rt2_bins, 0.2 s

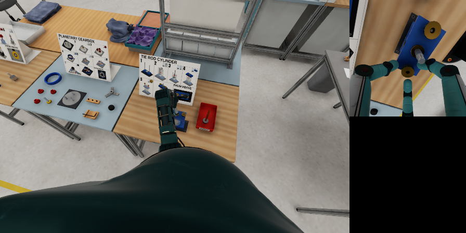R 550 141 960, 0 -1 -100, -99 10 0, 42, tips 0 -29 152, 26 15 153, -26 15 152. Base. Camera 94 14 1720, 49 11 -87, 21 -98 0

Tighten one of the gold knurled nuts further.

0 128 128 126 128 128 152 182 128 128 128 128 128 128 128 128 128 128 128 128
